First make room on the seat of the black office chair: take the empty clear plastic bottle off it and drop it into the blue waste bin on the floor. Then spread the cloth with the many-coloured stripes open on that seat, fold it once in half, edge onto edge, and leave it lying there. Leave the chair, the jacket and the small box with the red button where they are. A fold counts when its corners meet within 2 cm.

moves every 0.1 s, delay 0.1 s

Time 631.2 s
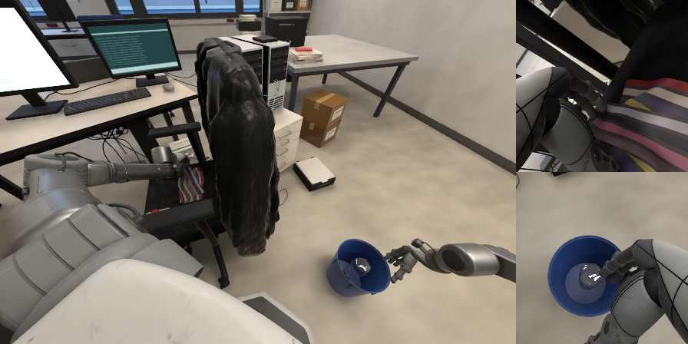C546 R618677301454586477553547571091t510497634i525605636m507605636r489605632e644567228 L392674424483599503488501401063t512488634i525410636m506410635r488409632e374579325

L501502499t500499500
L501502499500499500500
L500503499
L500503499
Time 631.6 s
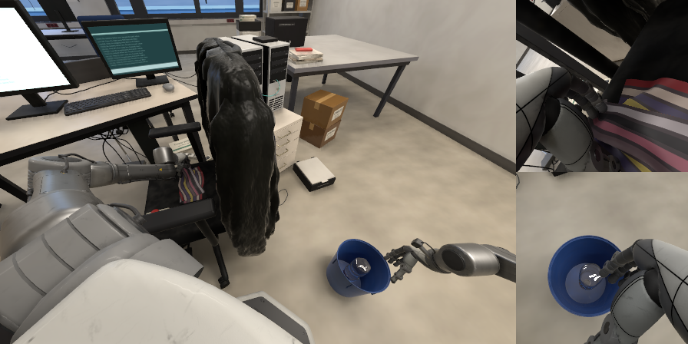C546 R618677301454586477553547571091t510497634i525605636m507605636r489605632e644567228 L392675424483598503490501400062t512488634i524410635m506410635r488410632e374581325

L500504499
L500504499499502500500t500501500i501498500m500499500r500498500
L502503498499506500500t500502500i501497500
L503503499499509500500t499503500i502494500m500497500r500497500
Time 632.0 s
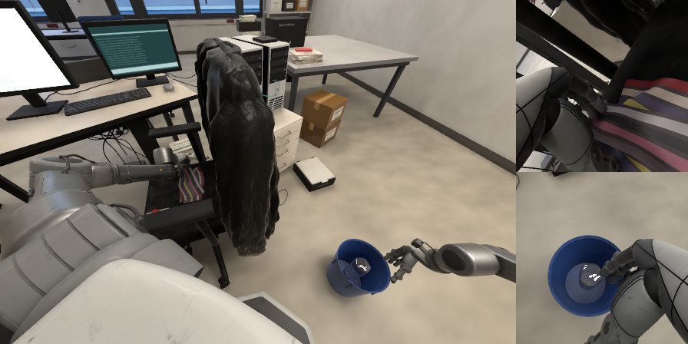C546 R618677301454586477553547571091t510497634i525605636m507605636r489605632e644567229 L392675425483598504488502401062t512489634i524411635m506410635r488409632e374582325

L504503499499510500500
L505502499499509500500t500502500i503494500m500497500r500498500
L506502499499509500500t500503500i503492501m500497500r500497500
L505502499499509500500
